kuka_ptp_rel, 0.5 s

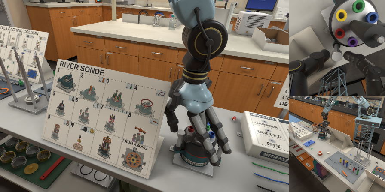R joints 35 44 -26 112 35 32 48, 400 -506 130, 0 0 -100, -69 -72 0, 29, tips 0 -27 176, 30 124 157, 0 25 178, -30 125 157. Torso joints 605. Base. Camera 2 -413 480, 86 6 -51, 11 -99 6

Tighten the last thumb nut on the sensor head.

GRIP(20.0)
SET_thumb({thumb_x 0.0, thumb_y 4.7, thumb_z 0.1})
SET_middle({middle_x 0.0, middle_y -4.0, middle_z 0.3})
